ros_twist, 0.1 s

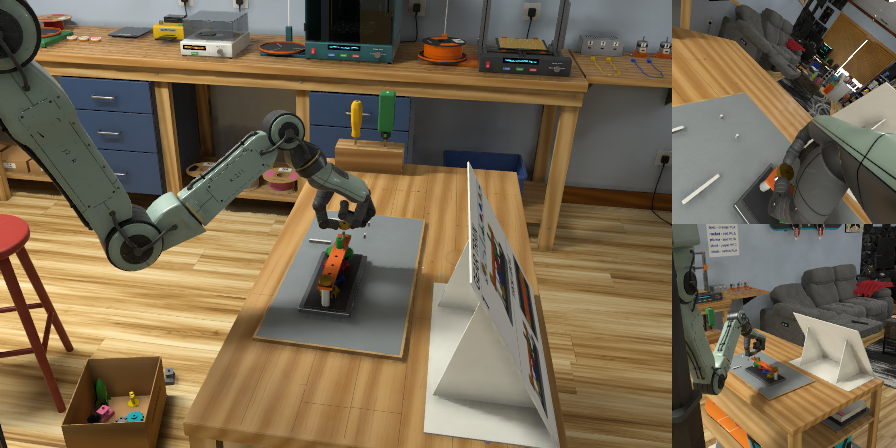R 647 -64 87, 0 0 -100, 89 -46 0, 9, tips 23 36 128, 24 74 130, 8 54 76, -13 52 67. Base. Camera -8 -1076 740, 47 75 -47, 85 -52 1

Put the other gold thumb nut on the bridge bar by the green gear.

twist: {linear: {x: -0.008, y: 0.001, z: -0.021}, angular: {x: -0.11, y: -0.06, z: 0.00}}
gripper: {position: 0.000}
thumb: {thumb_x: 0.000, thumb_y: 0.000, thumb_z: 0.000}
index: {index_x: 0.000, index_y: 0.000, index_z: 0.000}
middle: {middle_x: 0.000, middle_y: 0.000, middle_z: 0.000}
ring: {ring_x: 0.000, ring_y: 0.000, ring_z: 0.000}
cmd_vel: {linear: {x: 0.000, y: 0.000}, angular: {z: 0.00}}
